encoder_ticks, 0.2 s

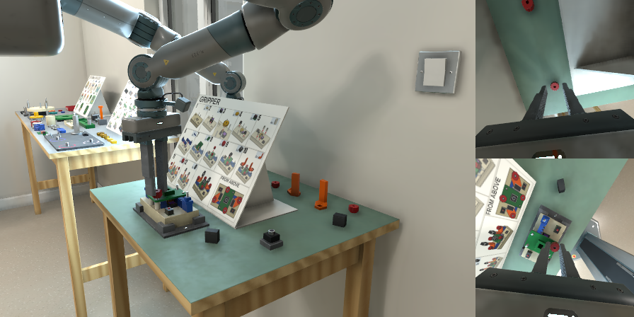R joints 80 8 -129 132 -127 69 -155, 298 -36 88, 0 0 -100, -95 -32 0, 23. L joints 75 27 -110 72 -96 61 -45, 670 205 42, 0 0 -100, -100 7 0, 40. Torso joints 916. Base. Camera -1 -801 367, 55 80 -25, 83 -56 0
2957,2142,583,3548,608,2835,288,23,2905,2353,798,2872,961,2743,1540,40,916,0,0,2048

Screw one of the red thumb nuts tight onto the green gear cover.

2958,2141,584,3550,609,2835,289,18,2905,2354,798,2873,960,2742,1540,40,916,0,0,2048
